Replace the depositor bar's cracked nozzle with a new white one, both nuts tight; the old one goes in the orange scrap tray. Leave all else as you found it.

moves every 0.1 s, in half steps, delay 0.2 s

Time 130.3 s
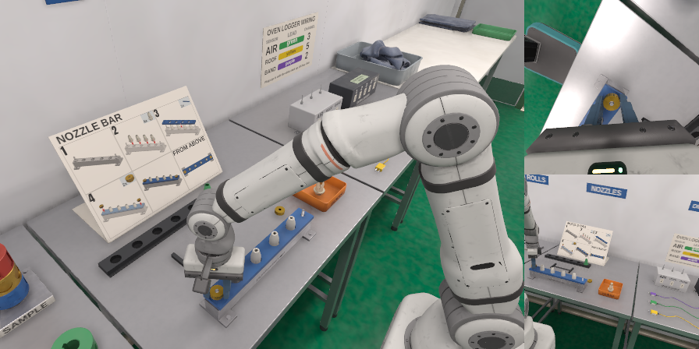C538 R477661354500600500401500514029e549545341

R500502504502630500500
R500502504502630500500
R500502504502620500514
R500502504502580500508
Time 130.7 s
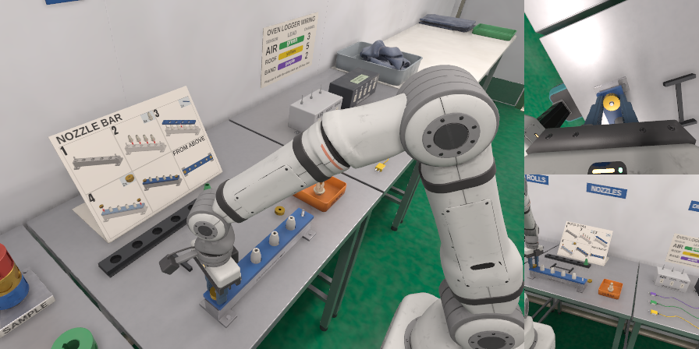C538 R477661354500600500449500586029e549545341

hold
hold
R502500500500492500500
R502498498500450500500
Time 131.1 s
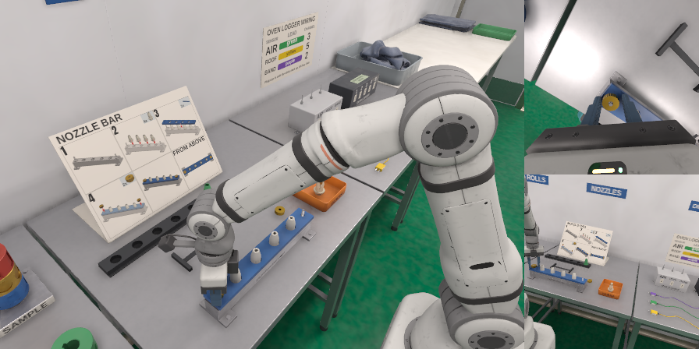C538 R477662355500600500493500600037e548545341

R500498500500404498500
R500500500500376498500
R500502500500372500500
R502500500500370500500
